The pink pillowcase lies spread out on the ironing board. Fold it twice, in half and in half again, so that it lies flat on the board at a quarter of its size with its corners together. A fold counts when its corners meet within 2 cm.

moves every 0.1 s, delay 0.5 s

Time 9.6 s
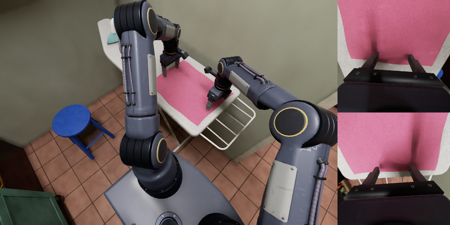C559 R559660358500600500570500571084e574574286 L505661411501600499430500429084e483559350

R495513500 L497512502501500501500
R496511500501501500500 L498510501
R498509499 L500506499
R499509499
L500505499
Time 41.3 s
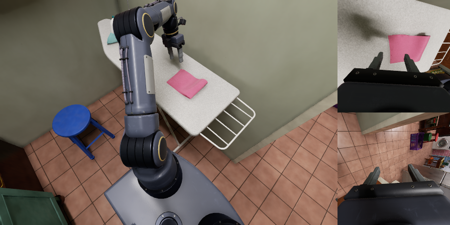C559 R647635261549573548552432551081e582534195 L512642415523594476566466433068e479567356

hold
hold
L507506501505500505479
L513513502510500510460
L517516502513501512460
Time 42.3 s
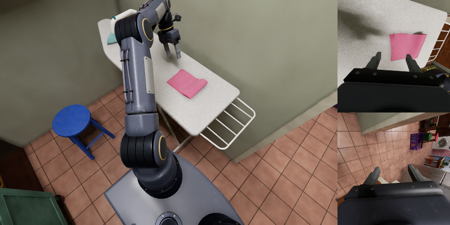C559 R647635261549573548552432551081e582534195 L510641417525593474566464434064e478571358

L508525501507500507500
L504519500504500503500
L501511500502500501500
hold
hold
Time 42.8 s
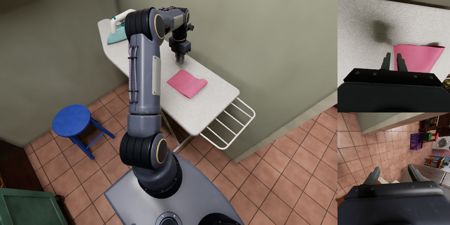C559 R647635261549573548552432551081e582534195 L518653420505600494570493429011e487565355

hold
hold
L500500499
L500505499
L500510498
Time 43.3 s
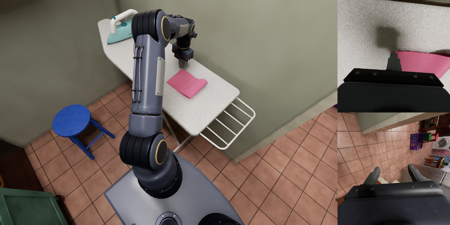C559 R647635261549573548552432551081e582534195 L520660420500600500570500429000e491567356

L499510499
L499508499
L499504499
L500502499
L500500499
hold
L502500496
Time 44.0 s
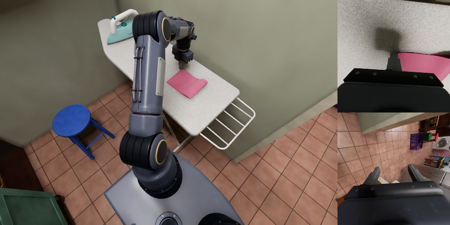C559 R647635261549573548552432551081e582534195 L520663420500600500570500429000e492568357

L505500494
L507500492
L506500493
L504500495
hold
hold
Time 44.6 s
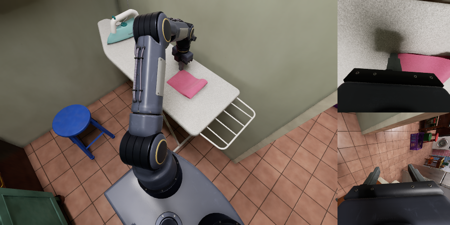C559 R647635261549573548552432551081e582534195 L520665420500600500570500429000e492568357

hold
hold
L499491499499500499510
L497481499498500498518
L492470499495500495500
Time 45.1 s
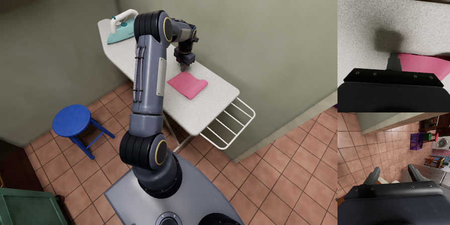C559 R647635261549573548552432551081e582534195 L522665418500600500570500429000e493567356

L487465498492500492540
L482464499489500489500
L480467499487500487535
L479472498486500487500
L479475498486500487526
L480478498487500488500
L482481498488500489500
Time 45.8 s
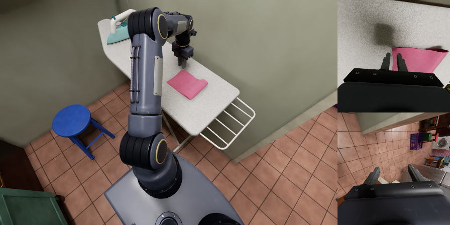C559 R647635261549573548552432551081e582534195 L520655417506600493570491429026e488565355

L489489498492500493500
hold
hold
hold
hold
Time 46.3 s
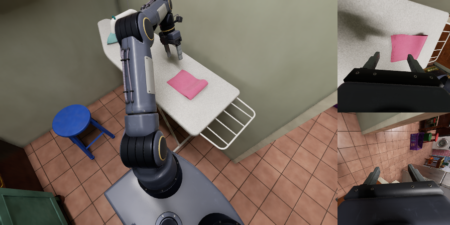C559 R647635261549573548552432551081e582534195 L510640417528592472564460435079e478571358

hold
L500499498
hold
hold
L500499499
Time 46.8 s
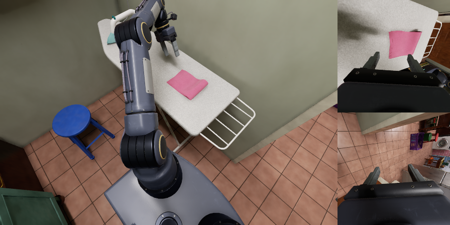C559 R647635261549573548552432551081e582534195 L507638417534587465561451438079e477575360

hold
L502499498501500500488
L512502490504500503500
L524504481507500506472
L535506473509500508500
L539508471510500509461
L541510471511500510500
L541510471511500510473
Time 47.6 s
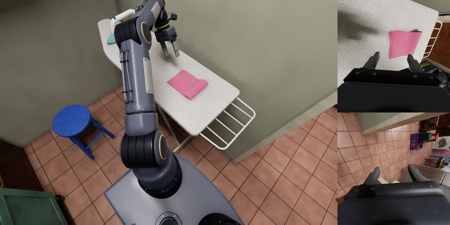C559 R647635261549573548552432551081e582534195 L507638416534588466561452437079e477574360

L540511471510500510500
L541513470510500510486
L538515472510500509500
L535517474510500508495
L526518481507500506500
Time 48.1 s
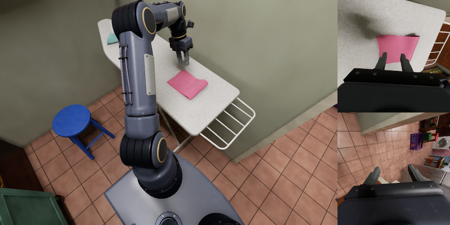C559 R647635261549573548552432551081e582534195 L524642405521596479567471432035e483558350

L516517488504500504500
L507510495502500502500
hold
L499499499
hold
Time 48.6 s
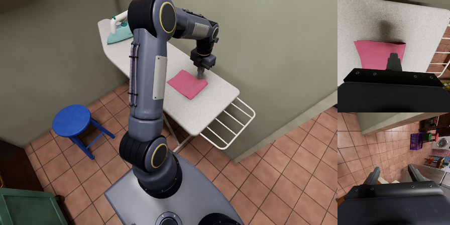C559 R647635261549573548552432551081e582534195 L543649393505600495570493429000e496552344

L499501499
L499511500
L499521500
L499525499
L499523499
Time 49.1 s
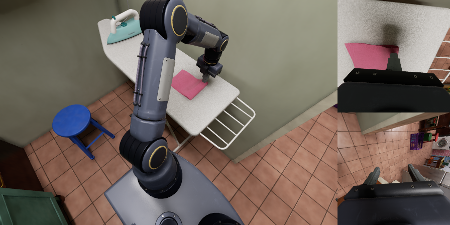C559 R647635261549573548552432551081e582534195 L549654389500600501570500428000e501553343

L499518500
L499513499499500500500
hold
L498508499
L498506499
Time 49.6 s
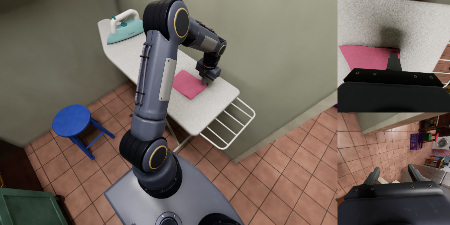C559 R647635261549573548552432551081e582534195 L549661389500600500570500428000e502556346

L498505499
hold
L499504499
hold
hold
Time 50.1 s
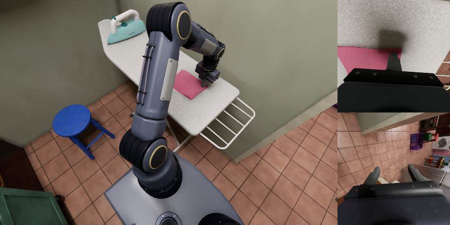C559 R647635262549573548552432551081e582534196 L549664389500600500570500429000e504558348

L497493501
L495485502499500498510
L488475507498500496500
L481469511496500495524
L472467518494500494500
L466471523492500492537
L461476526490500491500
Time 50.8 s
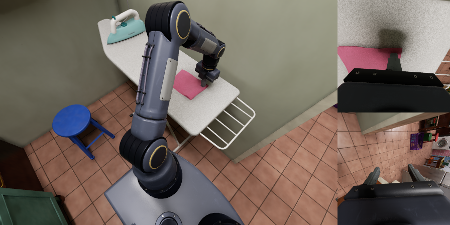C559 R647635262548573548552432551081e582534196 L548662389500600499570500429000e503557347

L460480527490501491524
L459484527490501491500
L458486528490500490518
L458488528489500490500
L461490526490500491510
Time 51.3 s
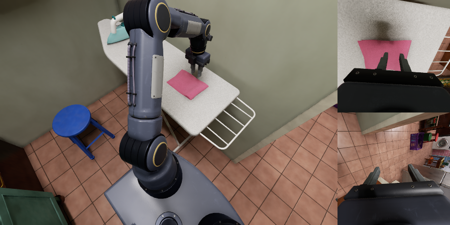C559 R647635261549573548552432551081e582534195 L538649396509599491569487429032e491554346

L467493522492500492500
L475495516494500494500
L487497508
hold
L500499499500500500500
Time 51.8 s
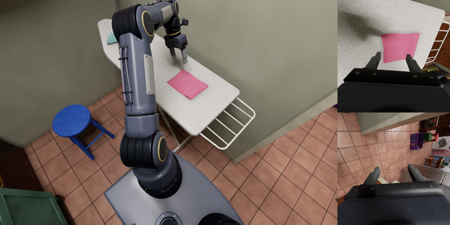C559 R647635261549573548552432551081e582534195 L515640411528592472564461434078e480563353

L500499498
hold
hold
hold
hold
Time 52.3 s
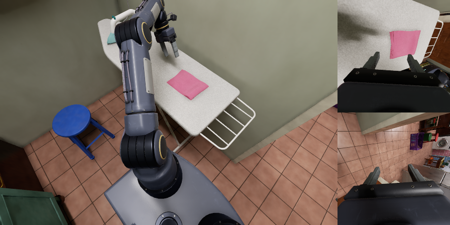C559 R647635261549573548552432551081e582534195 L506639417534588466561452437079e477575360

hold
hold
hold
hold
hold
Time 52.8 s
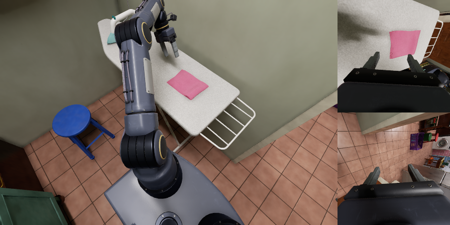C559 R647635261549573548552432551081e582534195 L506639417534588466561452437079e477575360

hold
hold
hold
hold
hold
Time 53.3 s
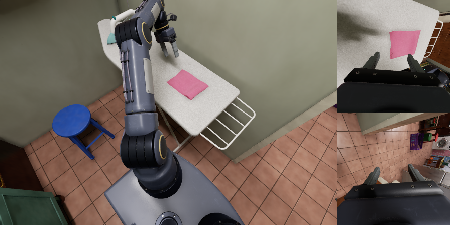C559 R647635261549573548552432551081e582534195 L506639417534588466561452437079e477575360

done
